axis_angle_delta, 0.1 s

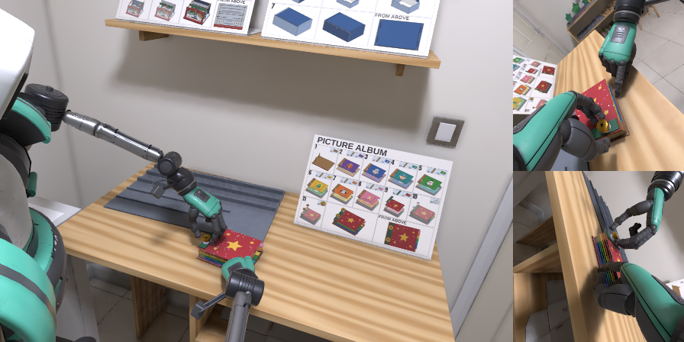R 478 123 0, 40 20 -90, 0 98 22, 0, tips 33 78 94, 29 110 121, 6 40 64, -10 37 59, -22 37 54. L 440 280 64, 3 0 -100, -74 68 -2, 31, tips 15 -24 125, 24 -70 125, 6 -70 125, -10 -40 65, -22 -39 59. Base. Camera 171 -475 679, 42 78 -45, 89 -44 8

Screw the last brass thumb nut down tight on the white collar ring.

right position: 0.0 0.0 0.0; rotation: -0.98 -0.13 0.16 0.1; thumb: 0.0 0.0 0.0; index: 0.0 -0.2 0.1; middle: 0.0 0.0 0.0; ring: 0.0 0.0 0.0; little: 0.0 0.0 0.0
left position: -0.1 -0.1 0.1; rotation: 0.00 -0.03 1.00 15.0; gripper: 3.1; thumb: 0.0 0.0 0.0; index: 0.0 0.0 0.0; middle: 0.0 0.0 0.0; ring: 0.0 0.0 0.0; little: 0.0 0.0 0.0
base: 0.0 0.0 0.0
